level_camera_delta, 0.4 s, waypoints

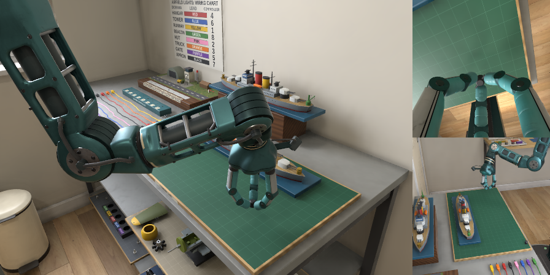R 76 417 513, 1 100 0, -25 0 -97, 12, tips 0 -16 153, 12 7 152, -12 7 152. Base. Camera 491, -2 46 89, 100 5 0

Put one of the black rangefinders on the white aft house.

R490412613500466501496t500503499i500498499m501498500 B500500500
